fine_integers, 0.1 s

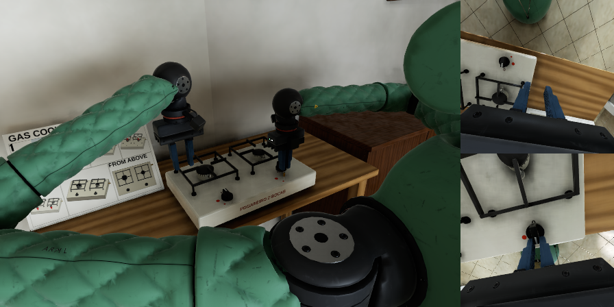R 582 -6 913, 0 0 -100, 16 -99 0, 11. L 529 327 1033, 0 0 -100, -16 99 0, 28. Camera -139 432 1408, 83 -29 -47, -35 -93 -5
58244,-581,91281,31296,2444,25,1100,52911,32706,103263,-2464,31301,6,2832

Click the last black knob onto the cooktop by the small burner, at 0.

58276,-616,91048,31298,2443,29,0,52926,32705,103250,-2468,31298,7,2832
